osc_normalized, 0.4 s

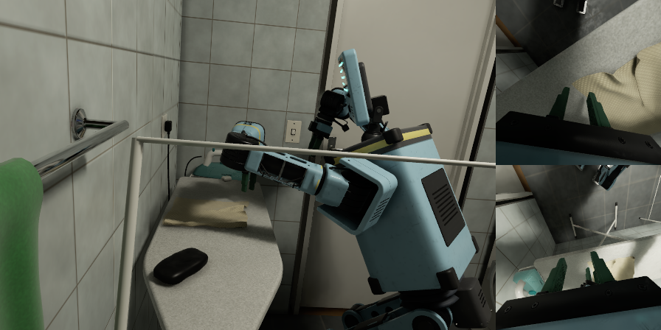R 367 -12 1097, 18 18 -97, -71 70 0, 46. L 518 171 942, 1 3 -100, -1 100 3, 34. Camera -317 1166 1374, 63 -74 -25, -74 -66 9

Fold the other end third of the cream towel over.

[0.000, 0.000, 0.000, 0.000, 0.000, 0.000, 0.17, 0.001, 0.005, -0.245, -0.014, -0.002, -0.002, 0.06]
